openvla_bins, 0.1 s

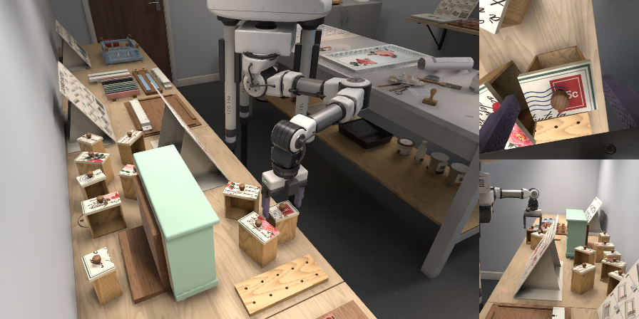R 117 131 898, 0 83 55, 90 -24 36, 91. Base. Camera 718, 0 -83 -55

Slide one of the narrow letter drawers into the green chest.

128 131 130 128 128 129 201 128 128 128
